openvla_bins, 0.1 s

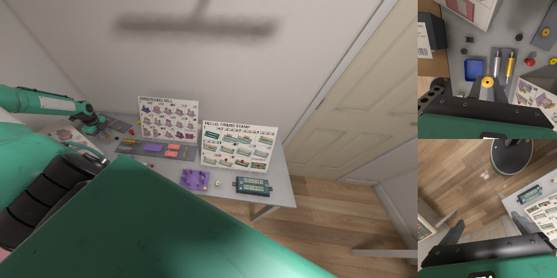R 530 177 283, 0 62 78, -88 -38 30, 110. L -599 -12 812, 0 62 78, 25 -76 60, 26. Base. Head 29 52. Camera 826, 0 -62 -78

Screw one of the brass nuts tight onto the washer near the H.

128 128 128 128 128 128 255 131 129 128 128 128 128 0 128 128 128 128 128
